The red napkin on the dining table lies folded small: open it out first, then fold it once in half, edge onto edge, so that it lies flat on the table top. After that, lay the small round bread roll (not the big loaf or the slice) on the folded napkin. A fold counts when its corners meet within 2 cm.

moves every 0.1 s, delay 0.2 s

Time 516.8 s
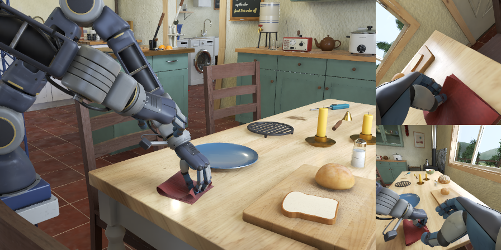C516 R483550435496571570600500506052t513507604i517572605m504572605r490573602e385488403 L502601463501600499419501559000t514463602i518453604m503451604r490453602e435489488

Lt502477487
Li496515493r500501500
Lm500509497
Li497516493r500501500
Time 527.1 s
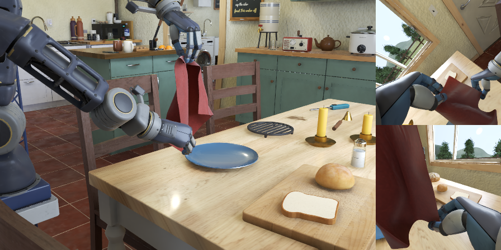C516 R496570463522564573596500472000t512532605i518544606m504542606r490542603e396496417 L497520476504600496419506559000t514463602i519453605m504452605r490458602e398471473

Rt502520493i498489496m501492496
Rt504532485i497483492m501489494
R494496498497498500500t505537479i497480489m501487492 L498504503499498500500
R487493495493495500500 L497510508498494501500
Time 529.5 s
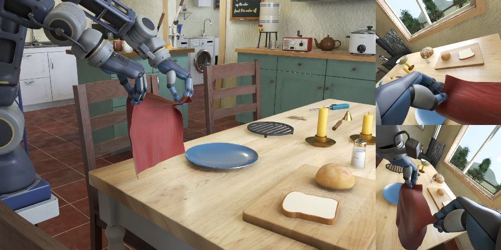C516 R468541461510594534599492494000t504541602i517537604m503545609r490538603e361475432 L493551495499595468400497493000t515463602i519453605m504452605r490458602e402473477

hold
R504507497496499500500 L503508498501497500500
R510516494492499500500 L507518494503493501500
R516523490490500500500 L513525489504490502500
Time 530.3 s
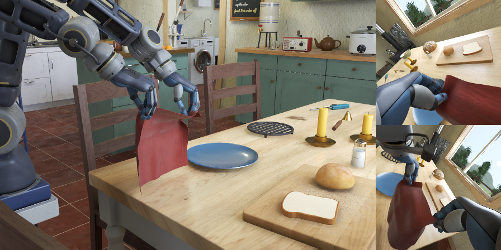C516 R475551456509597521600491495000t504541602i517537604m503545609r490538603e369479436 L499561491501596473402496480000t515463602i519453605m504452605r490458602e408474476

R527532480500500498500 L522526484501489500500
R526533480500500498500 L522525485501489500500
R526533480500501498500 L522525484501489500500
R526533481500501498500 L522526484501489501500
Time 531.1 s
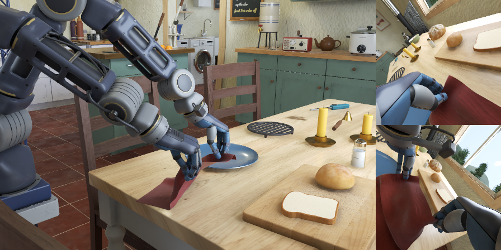C516 R499580438513597520599487495000t504541602i517537604m503545609r490538603e398497422 L520585476506598479414494449000t515463602i519453605m504452605r490458602e434486457

R518527487 L518520486503494503500
R514522490 L514517489502496502500
R510516493 L510513492
R505508496 L505507496
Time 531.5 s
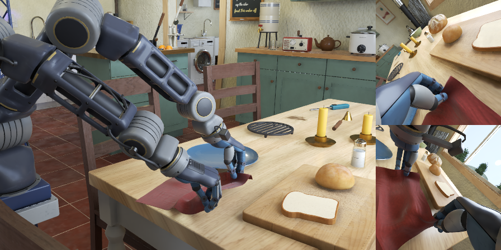C516 R509594430514597520599487495000t504541602i517537604m503545609r490538603e408510415 L529595469504599484421494439000t515463602i519453605m504452605r490458602e444501438

L501502499500500500500
hold
R499498500
hold
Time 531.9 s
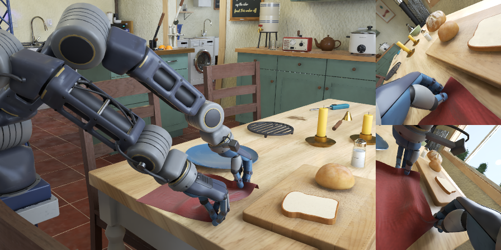C516 R512599428514597520599487495000t504541602i517537604m503545609r490538603e411515413 L532600467504599485422494437000t515463602i519453605m504452605r490458602e447506435

hold
hold
R499498501
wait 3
Rt512523488i498488493m501486493r499502500 Lt501479489i497514494m499507497r500498500
Rt509506497i500501499m501498497r499509501 Lt499494497i498504498m499499499r500493500
Rt506484502i500518502m499510497r499521502 Lt498512501i499491500m499490500r500484500
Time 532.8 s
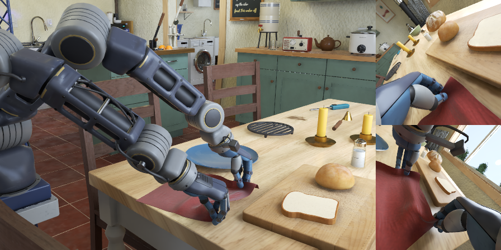C516 R512599428514597520599487495000t504541602i517537604m503545609r490538603e411515414 L532600467504599485422494437000t515463602i519453605m504452605r490458602e447506435

Rt506478503i501522502m498512497r499521501 Lt499519502i501487500m500488500
Rt509474503i499520501m498513498r501511499 Lt498520502i500487500m500490500r500492500
Rt504486501m499508499r501506498 Lt499511501i500493500m500495500r500495500
Rt502495500i500504500r501502499 Li500498500
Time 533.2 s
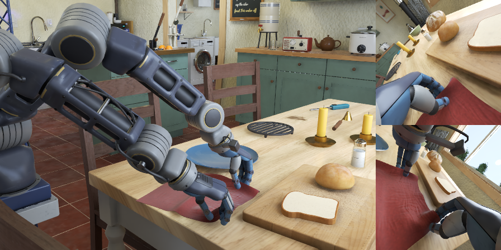C516 R512599428514597520599487495016t510526604i518554605m504555606r488558604e411515414 L532600467504599485422494437020t513475604i518443605m503442605r490443602e447506435

Rm500501500
Rt500501500i500499500
Ri500499500
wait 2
R499502499 L499500500
R499504499t499501500m500499500r500496500 L500501501t500497500i500503500m500503500r500502500
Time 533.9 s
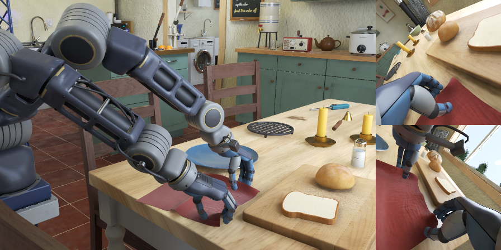C516 R512599428514597520599487495030t513518605i518560605m504561605r490561602e411515414 L532600467504599485422494437031t512483604i518439605m503439605r490439602e447506435

R498503499t500507499i500496500m500498500r500494500 L500501501t501492499m500501500
R497500500t500503500i500497500m500497500r500498500 Lt500497500m500502500
R497499500t500508498i500495499m500497499r500497500 Lt501492499i500503500m500502500
Rt500499500i500501500m500499500r500502500 Lt500502500i500499500m500499500
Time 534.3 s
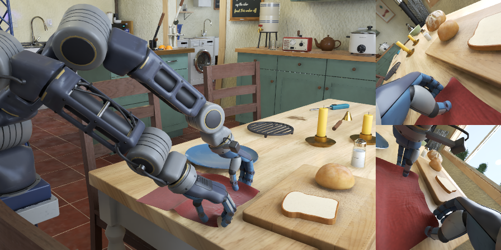C516 R512600428514597520599487495025t513521604i518558605m504560605r490557603e411516413 L533600467504599485422494437024t513478604i518441605m503441605r490441602e447506435

Ri500501500 Lt500494499i500504500m500502500
Rt500501501i500497500m500496500r500494500 Lt499499501m500504501r500506500
Ri500496500m500495500r500494500 Lm500504500
Rt500504500i500496500m500495500r500494499 Lt500499501i500504500m500505500r500506500
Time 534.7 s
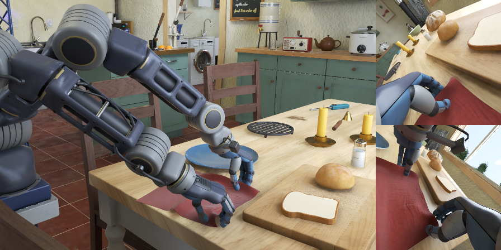C516 R512601428514597520599487495023t513522604i518558605m504558605r490558603e411515413 L533600467504599485422494437019t513475604i518444605m503442605r490442602e447506435

Rt500504500i500496500m500495500r500494499 Lt500496500m500506500r500506500
Rt500504500i500496500m500495500r500494500 Lt500495500i500504500r500506500
Rt500504500i500496500m500495500 Lt500495500i500504500m500505500r500506500
Rt499504500i500496500m500495500r500495500 Lt500496500i500504500m500506500r500506500
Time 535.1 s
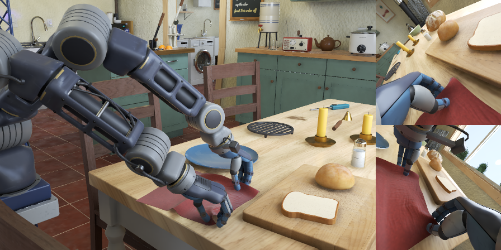C516 R512600428514597520599487495012t513526604i518552605m504551605r489549602e411515413 L533600467504599485422494437011t513472605i518448605m503449605r489450603e447506435

Rt499504500i500495500m500495500r500494500 Lt500495500i500504500m500506500r500506499
Rt500505500i500495500m500495500r500494500 Lt500495500i500504500m500506500r500506499
Rt500505500i500495500m500495500r500495500 Lt500495500i500505500m500506499r500505500
Rt500505500i500495500m500495500 Lt500493499i500505500m500507499
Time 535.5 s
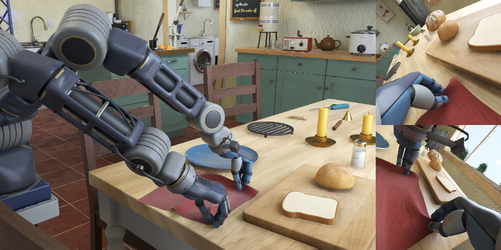C516 R512600428514597520599487495002t512531605i518547605m504545605r489542603e411515413 L533600467504599485422494437001t513467605i518453605m503455606r489457602e447506435

Rt500506500i500494499m500495500 Lt500494499i500507499r500502500
Rt500507499i500493498 Lt500496499i500508498
Rt501511497i499494498m500497498 Lt501482494i499510496m502507496
Rt502523491i498488495m501493496 Lt503469487i498516493m502511494
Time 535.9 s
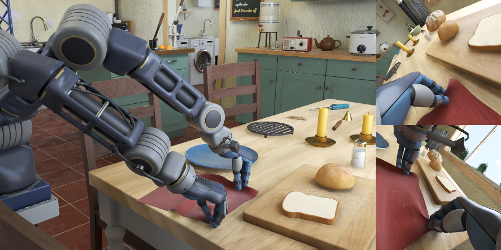C516 R512600428514597520599487495000t512533606i518544606m503541607r489538602e411515413 L533600467504599485422494437000t512469606i518455606m502458607r489461602e447506435

Rt504533483i497481491m501490494 Lt505460480i497521490m502514492
Rt505536480i498479489m501489493
hold
Rt506534481
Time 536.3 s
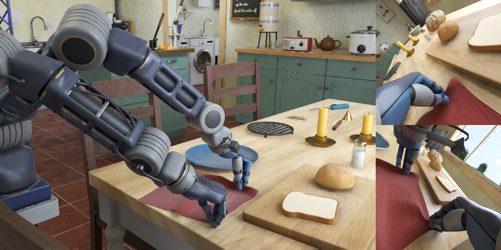C516 R512600428514597520599487495000t512535605i518542605m504540606r489538602e411515413 L533600467504599485422494437000t513467606i518456606m505457608r489462602e447506435

Ri498481490
hold
R499497500 L499497500
R500487500 L501489499499502499500
R502475500500500499500 L503479497498503498500
R503464500 L505471496497503497500
